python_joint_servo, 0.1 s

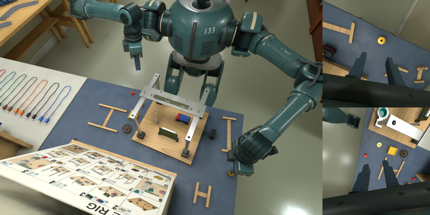R joints 128 58 -91 133 -62 97 -43, 302 -200 262, 13 -1 -99, 86 49 11, 29. L joints 104 41 -109 76 -78 84 -46, 555 275 119, 0 0 -100, 98 20 0, 42. Torso joints 345. Base. Camera 775 105 805, -47 -22 -86, -32 94 -6
right.servo_j([2.238, 1.016, -1.596, 2.315, -1.075, 1.700, -0.758])
right.gripper.move(0.029)
left.servo_j([1.816, 0.712, -1.894, 1.318, -1.355, 1.464, -0.804])
left.gripper.move(0.042)
torso.move(0.345)
base.move(0.000, 0.000, 0.000)

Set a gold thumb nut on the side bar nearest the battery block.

right.servo_j([2.237, 1.017, -1.596, 2.315, -1.075, 1.700, -0.758])
left.servo_j([1.730, 0.715, -1.908, 1.262, -1.389, 1.387, -0.823])
